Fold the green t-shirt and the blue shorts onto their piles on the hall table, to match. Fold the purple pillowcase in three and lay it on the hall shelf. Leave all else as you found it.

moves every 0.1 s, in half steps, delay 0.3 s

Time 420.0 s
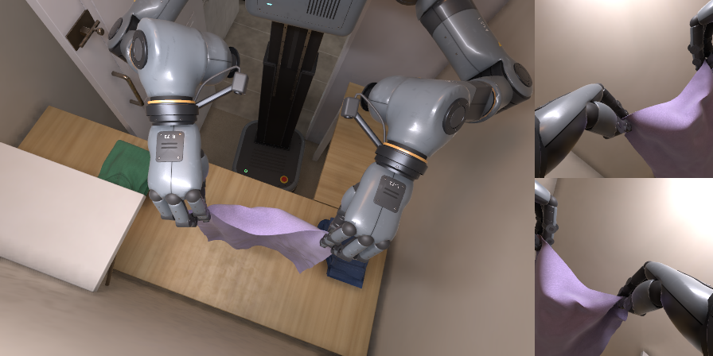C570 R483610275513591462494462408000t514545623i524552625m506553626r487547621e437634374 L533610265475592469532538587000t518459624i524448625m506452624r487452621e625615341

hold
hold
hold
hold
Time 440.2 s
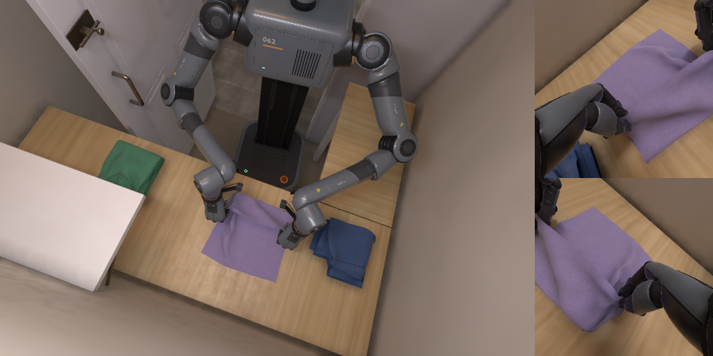C570 R482760310521590537486541410000t514546623i524553625m506553626r487547621e441714399 L536760290507590542543459581000t517458624i524447626m506451625r487452621e614695346

R498518489 L493516490501500499500
R499514493 L499514493
R499512496500500500500
L500508500
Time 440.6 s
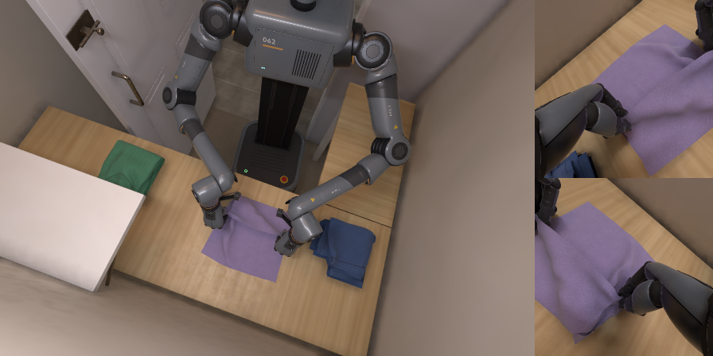C570 R481763307522589539485543411000t514546623i524553625m506553626r487547621e443714396 L535763287508590544543457580000t517458624i524447626m506451625r487452621e610695344

hold
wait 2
R499506499t505521491i499484494m500490495r500501500 L500508497t503476489i499517493m500507496r500499500
R497506497t504511495i499491496m500494496r500503500 L499506496t501486494i499511496m500503498r500498500
R497506494t503494500i500502499m500504499r499506499 L497504494t500502499i500498499m500493500r499491500
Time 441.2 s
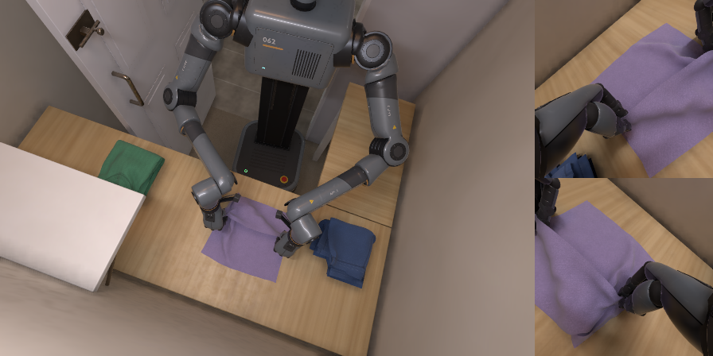C570 R481764306522589539485543411000t514546623i524553625m506553626r487547621e443714395 L534764286508589544542457580000t517458624i524447626m506451625r487452621e609695343

R497504491t503496501i500500499m500500498r500505500 L497504491t499502500i500500499m500496500r500495500
R496504490t503489501i501506499m500504499r499508500 L496504490t499507500i501492500m500491500r499492500
R496506490t502493501i500503499m500502499r500505500 L495504489t500505500i500497499m500495500r500498500
R498504489t501490500i501509499m500507500r499509500 L495502489t500508500i501493499m500492500r499493500
